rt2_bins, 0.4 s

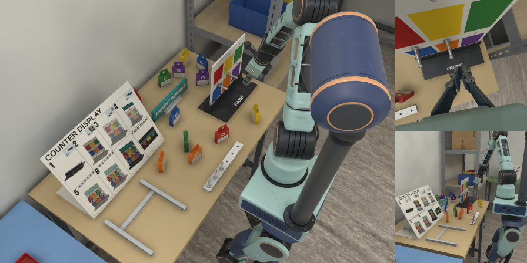R 355 -377 958, 32 -19 -93, -5 -98 18, 6. Base. Camera -75 672 2018, 34 -52 -79, -84 -55 0

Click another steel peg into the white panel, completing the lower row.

0 140 97 131 100 86 153 255 128 128 128
